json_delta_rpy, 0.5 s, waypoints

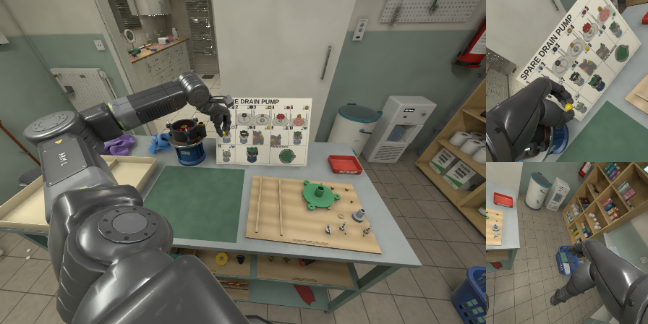R 376 -332 449, 0 0 -100, 100 0 0, 96, tips 15 -12 123, 21 106 124, 4 106 125, -13 107 122, -28 104 102. L 423 543 200, 0 0 -100, -94 -35 0, 10, tips 15 -36 124, 24 -60 125, 7 -61 125, -10 -42 56, -22 -42 51. Base. Head 45 40. Camera 62 61 566, 53 54 -66, 71 -71 -2

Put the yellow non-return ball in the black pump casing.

{"right": {"position": {"x": -0.1, "y": 0.1, "z": 0.1}, "rotation": {"roll": 0.0, "pitch": 0.1, "yaw": 0.0}}, "left": {"position": {"x": -11.9, "y": 119.5, "z": 31.1}, "rotation": {"roll": 0.3, "pitch": 0.1, "yaw": 15.1}, "grip": 0.00, "thumb": {"thumb_x": 0.8, "thumb_y": -11.9, "thumb_z": -4.1}, "index": {"index_x": -1.4, "index_y": 6.0, "index_z": -2.3}, "middle": {"middle_x": -0.3, "middle_y": 6.8, "middle_z": -2.8}, "ring": {"ring_x": -0.1, "ring_y": 0.2, "ring_z": 0.1}, "little": {"little_x": 0.3, "little_y": 0.0, "little_z": 0.0}}}
